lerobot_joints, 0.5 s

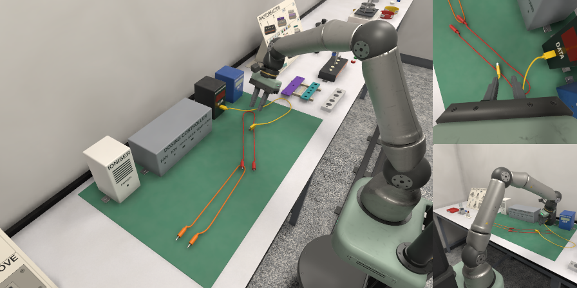R joints 2 28 -21 94 36 68 -115, 567 -75 889, 9 39 -92, 98 -21 0, 28. Torso joints 368. Base. Camera 177 762 1525, 42 -61 -68, -82 -57 0
{"j1.pos": 2.1, "j2.pos": 27.6, "j3.pos": -21.1, "j4.pos": 93.9, "j5.pos": 35.9, "j6.pos": 68.5, "j7.pos": -115.0, "grip.pos": 25, "t1.pos": 367.6, "forward.pos": 0.0, "left.pos": 0.0, "turn_left.pos": 0.0}

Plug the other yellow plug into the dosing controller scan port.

{"j1.pos": 3.6, "j2.pos": 28.6, "j3.pos": -19.2, "j4.pos": 95.0, "j5.pos": 34.4, "j6.pos": 69.6, "j7.pos": -123.1, "grip.pos": 25, "t1.pos": 367.5, "forward.pos": 0.0, "left.pos": -0.2, "turn_left.pos": 0.0}
